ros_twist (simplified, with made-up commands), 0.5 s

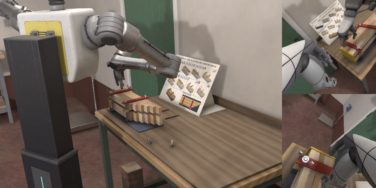R 545 106 166, 1 -2 -100, 63 78 -1, 40, tips 13 12 129, 16 90 131, 7 47 81, -11 43 71. L 521 340 315, -7 -7 -100, -66 75 0, 40, tips 14 -23 135, 24 -79 136, 6 -79 135, -11 -79 132. Base. Camera -938 -1058 716, 78 54 -31, 54 -84 -8

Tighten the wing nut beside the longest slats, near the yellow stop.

right_twist: {linear: {x: 0.064, y: -0.035, z: -0.001}, angular: {x: -0.02, y: 0.01, z: 1.48}}
right_gripper: {position: 0.040}
right_thumb: {thumb_x: 0.000, thumb_y: 0.000, thumb_z: 0.000}
right_index: {index_x: 0.000, index_y: 0.000, index_z: 0.000}
right_middle: {middle_x: 0.000, middle_y: 0.000, middle_z: 0.000}
right_ring: {ring_x: 0.000, ring_y: 0.000, ring_z: 0.000}
left_twist: {linear: {x: 0.000, y: 0.000, z: 0.000}, angular: {x: 0.00, y: 0.00, z: 0.00}}
left_gripper: {position: 0.040}
left_thumb: {thumb_x: 0.000, thumb_y: 0.000, thumb_z: 0.000}
left_index: {index_x: 0.000, index_y: 0.000, index_z: 0.000}
left_middle: {middle_x: 0.000, middle_y: 0.000, middle_z: 0.000}
left_ring: {ring_x: 0.000, ring_y: 0.000, ring_z: 0.000}
cmd_vel: {linear: {x: 0.000, y: 0.000}, angular: {z: 0.000}}
